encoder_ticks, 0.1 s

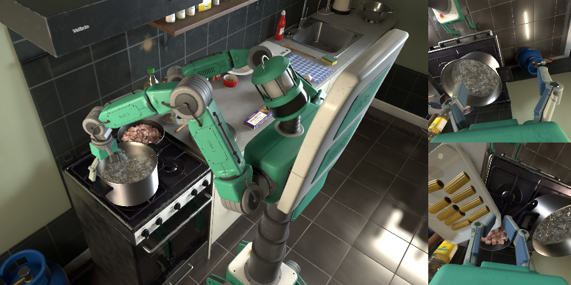R joints 128 -14 45 62 -29 -72 43, 537 69 245, 1 0 -100, -12 99 0, 15. L joints 155 4 -26 98 8 -59 -30, 468 479 293, 0 0 -100, 0 100 0, 116. Torso joints 402. Base. Camera -352 925 1215, 46 -59 -67, -76 -65 4
3508,1884,2564,2757,1723,1232,2538,15,3817,2094,1751,3158,2144,1379,1709,116,402,0,0,2048

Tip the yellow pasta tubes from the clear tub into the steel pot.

3511,1887,2565,2763,1723,1235,2539,0,3820,2091,1752,3161,2145,1380,1710,116,402,0,56,2048
